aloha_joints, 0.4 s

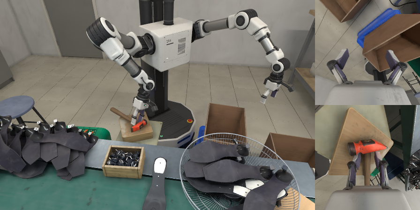R joints 141 46 139 -114 -56 66, 359 -449 2, 5 -38 -92, 24 -89 38, 38. L joints 117 0 67 0 -49 0, 680 247 28, 0 0 -100, 0 -100 0, 96. Torso joints 471. Camera 1089 -813 716, -66 45 -60, 58 81 -2
[2.045, -0.001, 1.177, -0.002, -0.863, 0.003, 1.00, 2.457, 0.800, 2.418, -1.993, -0.972, 1.148, 0.40, 0.471]

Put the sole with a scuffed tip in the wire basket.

[2.045, -0.001, 1.178, -0.002, -0.863, 0.003, 1.00, 2.481, 0.806, 2.428, -1.970, -0.970, 1.121, 0.44, 0.471]
